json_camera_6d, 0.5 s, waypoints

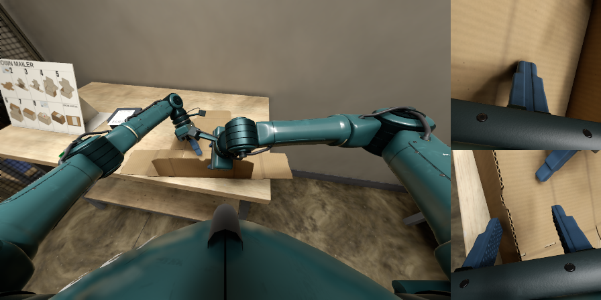R -43 20 491, -36 23 91, 4 -97 26, 60. L -108 8 613, 42 87 27, -3 31 -95, 0. Base. Head 0 47. Camera 470, 0 -68 -73
{"right": {"position": [-0.043, 0.020, 0.491], "rotation": [-0.933, -0.125, -0.337, 0.037, -0.966, 0.256], "gripper": 0.060}, "left": {"position": [-0.108, 0.008, 0.613], "rotation": [0.906, -0.395, -0.155, -0.028, 0.309, -0.951], "gripper": 0.000}, "base": [0.000, 0.000, 0.000], "head": [-0.001, 0.819]}

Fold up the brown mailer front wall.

{"right": {"position": [-0.040, -0.003, 0.564], "rotation": [-0.932, -0.134, -0.338, 0.049, -0.967, 0.248], "gripper": 0.060}, "left": {"position": [-0.109, 0.017, 0.619], "rotation": [0.909, -0.389, -0.146, -0.022, 0.305, -0.952], "gripper": 0.000}, "base": [0.000, 0.000, 0.000], "head": [0.000, 0.816]}
